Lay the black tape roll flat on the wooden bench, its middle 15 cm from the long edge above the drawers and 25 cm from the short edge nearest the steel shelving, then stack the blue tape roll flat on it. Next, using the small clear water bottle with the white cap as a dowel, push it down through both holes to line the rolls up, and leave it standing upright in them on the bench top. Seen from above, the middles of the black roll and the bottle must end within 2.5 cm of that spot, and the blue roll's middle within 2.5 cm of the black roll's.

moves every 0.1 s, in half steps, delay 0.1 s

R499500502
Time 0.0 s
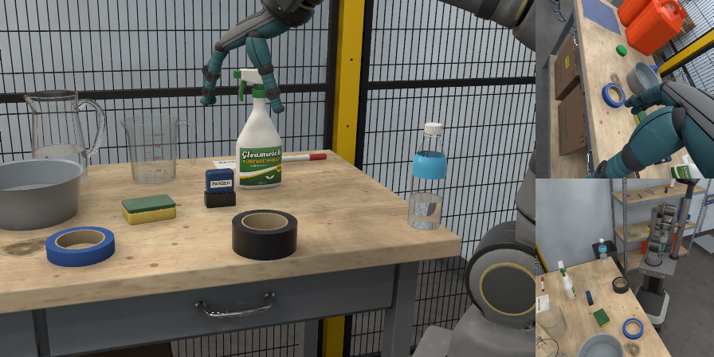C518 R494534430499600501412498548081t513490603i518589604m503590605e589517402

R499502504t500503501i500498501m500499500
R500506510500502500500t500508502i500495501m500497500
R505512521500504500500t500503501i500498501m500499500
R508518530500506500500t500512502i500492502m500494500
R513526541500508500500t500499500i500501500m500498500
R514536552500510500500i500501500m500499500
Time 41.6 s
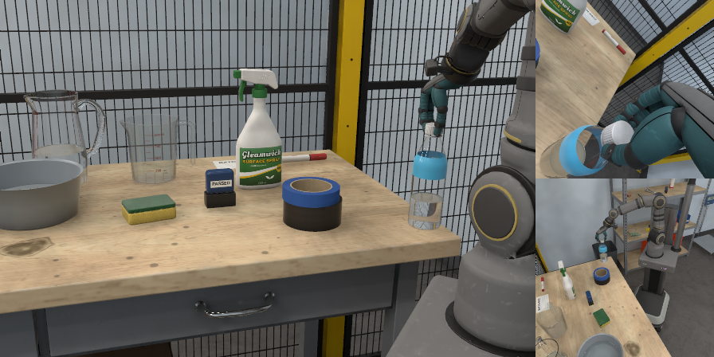C518 R580561516501600502480498598024t513519605i518555605m503556605e582495414

hold
R499496502
R499492502
R499486502
R499478502
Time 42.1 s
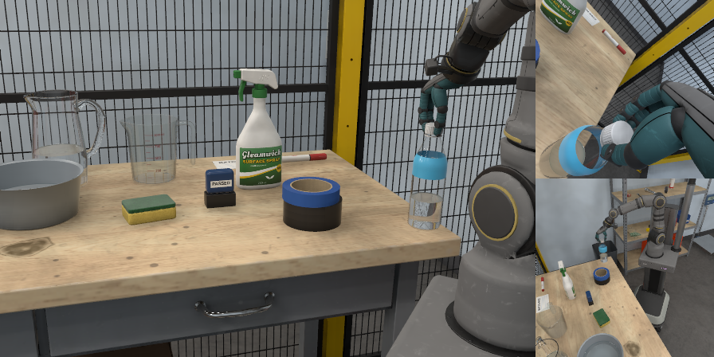C518 R580561516501600502480498598024t513519605i519555605m504556605e582495414

R499468502
R497460500
R498450499
R498442499
R498436499
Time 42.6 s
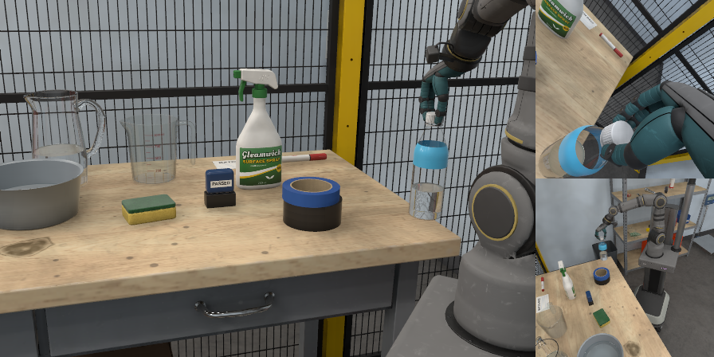C518 R580554516501600502480498598024t513519605i519555605m504556605e582495413

R497430500
R490426503
R482424504
R467430506
R449440506
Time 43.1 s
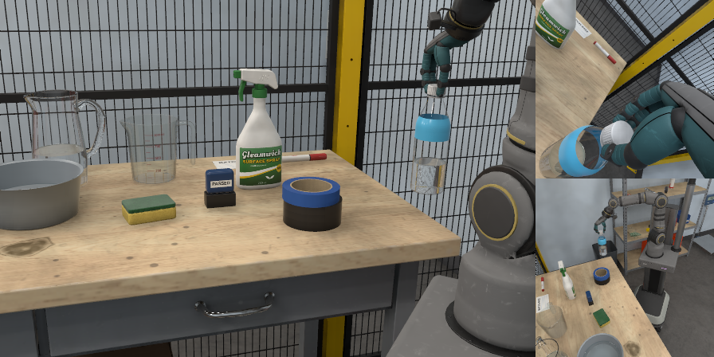C518 R579541516501600502480498598024t513519605i519555605m504556605e583495412

R432458506
R421474508
R413488509
R410494509
R408498508
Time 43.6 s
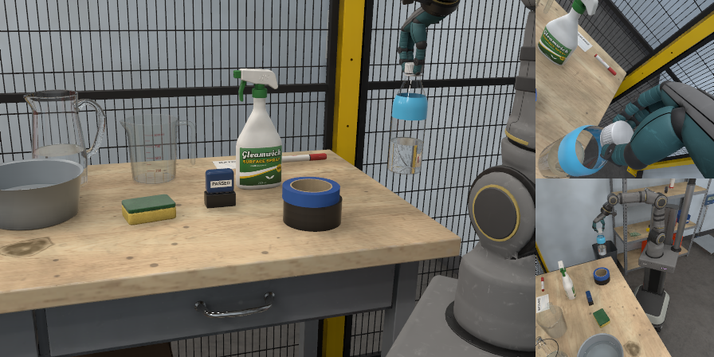C518 R565533518501600502480499598024t513519605i519555605m504556605e580495415

R411498508
R411500508
R411498508
R414498507
R417498507
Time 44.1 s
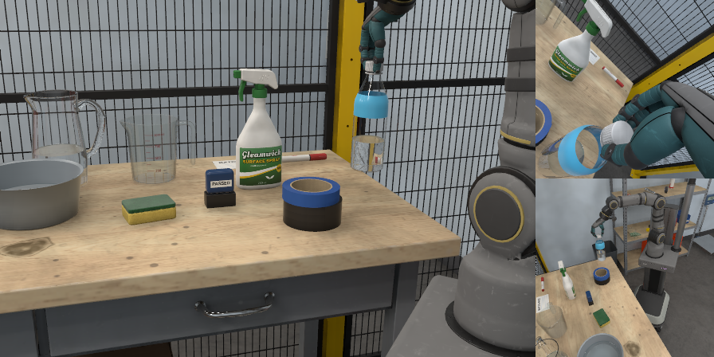C518 R549533519501600502480499598024t513519605i519555605m504556605e577495418

R423500509
R425502508
R431502510
R435506508
R447512506
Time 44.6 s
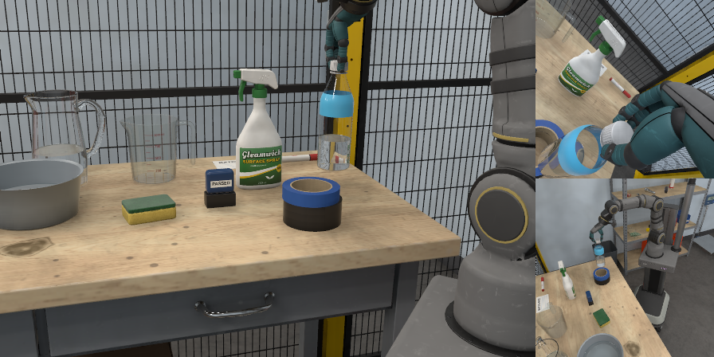C518 R534533521501600502480499598024t513519605i519555605m504556605e572496423

R456518503
R470520501
R483522500
R493520500
R497516500
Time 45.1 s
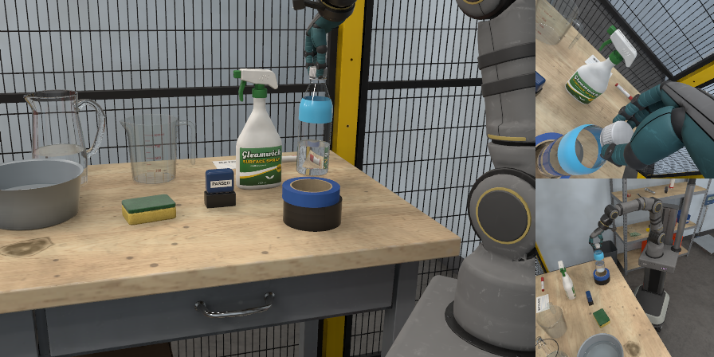C518 R525537522501600502480498598024t513519605i519555605m504556605e568497426

hold
hold
hold
R500500500
Rt503522493i498487495
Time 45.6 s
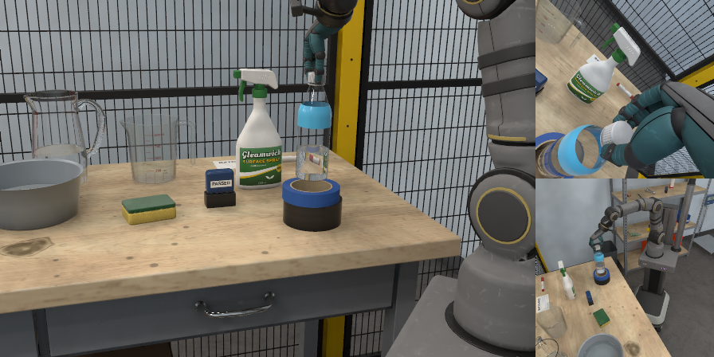C518 R525539522501600502480498598024t513519605i519555605m504556605e568497426

hold
hold
hold
hold
hold
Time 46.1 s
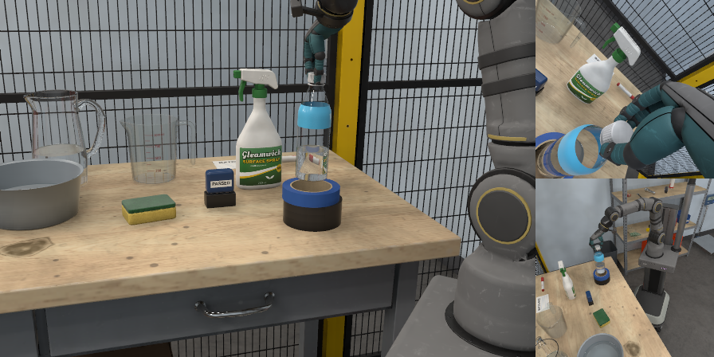C518 R525539522501600502480498598024t515520604i518555605m503556605e569497426

Rt500521494
R502500501
R503502502
R505506503
R505508503
